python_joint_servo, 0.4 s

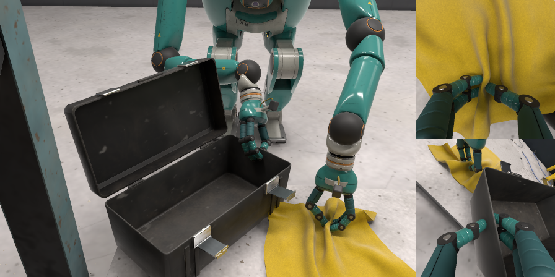R joints 66 22 -43 100 -11 -71 103, 608 9 276, 71 15 -69, 59 -66 47, 0, tips 0 -6 142, 12 11 145, -12 7 144. L joints 101 32 -57 33 -118 54 -81, 763 171 197, 23 -6 -97, -26 -97 0, 2, tips 0 8 138, 12 -12 142, -12 -11 142. Torso joints 31. Camera 1457 -48 846, -85 -7 -52, -8 100 -1
right.servo_j([1.152, 0.389, -0.755, 1.752, -0.200, -1.235, 1.790])
right.gripper.move(0.000)
right.move_thumb(0.000, -0.006, 0.142)
right.move_index(0.012, 0.011, 0.145)
right.move_middle(-0.012, 0.007, 0.144)
left.servo_j([1.769, 0.552, -1.001, 0.572, -2.053, 0.947, -1.413])
left.gripper.move(0.002)
left.move_thumb(0.000, 0.008, 0.138)
left.move_index(0.012, -0.012, 0.142)
left.move_middle(-0.012, -0.011, 0.142)
torso.move(0.031)

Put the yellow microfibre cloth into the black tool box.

right.servo_j([1.153, 0.389, -0.756, 1.740, -0.203, -1.227, 1.791])
right.move_thumb(0.000, 0.018, 0.127)
right.move_index(0.012, -0.013, 0.133)
right.move_middle(-0.012, -0.012, 0.134)
left.servo_j([1.775, 0.538, -0.997, 0.538, -2.045, 0.938, -1.435])
left.gripper.move(0.029)
left.move_thumb(0.000, 0.025, 0.146)
left.move_index(0.012, -0.021, 0.147)
left.move_middle(-0.012, -0.024, 0.147)
